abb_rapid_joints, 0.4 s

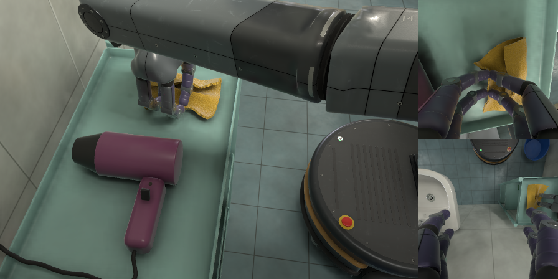R joints 112 30 -93 85 109 -100 -34, 680 -90 1123, 0 0 -100, 0 100 0, 151, tips 22 -87 176, 22 87 176, -22 87 176, -22 -87 176. L joints 87 48 -99 74 -84 78 -76, 685 236 829, -1 -8 -100, -19 -98 8, 0, tips 22 8 173, 22 -5 171, -22 -10 174, -22 9 174. Torso joints 576. Camera 538 698 1356, 9 -58 -81, -99 -15 -1
T_ROB_R: MoveAbsJ [112.2,30.0,-92.8,85.3,108.6,-99.8,-33.7], vmax, fine, tool0;
T_ROB_R: g_MoveTo 151.3;
T_ROB_R: Set_thumb [22.1,-87.4,176.0];
T_ROB_R: Set_index [22.1,87.2,176.1];
T_ROB_R: Set_middle [-22.1,87.2,176.1];
T_ROB_R: Set_ring [-22.1,-87.2,176.1];
T_ROB_L: MoveAbsJ [87.1,47.6,-98.7,73.7,-84.4,77.8,-75.9], vmax, fine, tool0;
T_ROB_L: g_MoveTo 0.0;
T_ROB_L: Set_thumb [21.7,8.4,173.0];
T_ROB_L: Set_index [22.1,-4.6,171.3];
T_ROB_L: Set_middle [-22.1,-9.9,173.8];
T_ROB_L: Set_ring [-22.1,9.1,173.8];
Set_torso [576.2];

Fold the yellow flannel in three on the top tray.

T_ROB_R: MoveAbsJ [112.2,29.9,-92.8,85.2,108.6,-99.8,-33.6], vmax, fine, tool0;
T_ROB_L: MoveAbsJ [89.2,46.5,-99.6,75.3,-87.6,79.9,-72.4], vmax, fine, tool0;
T_ROB_L: Set_thumb [21.7,-7.8,164.6];
T_ROB_L: Set_index [22.1,16.9,159.7];
T_ROB_L: Set_middle [-22.1,18.3,158.6];
T_ROB_L: Set_ring [-22.1,-19.9,157.5];
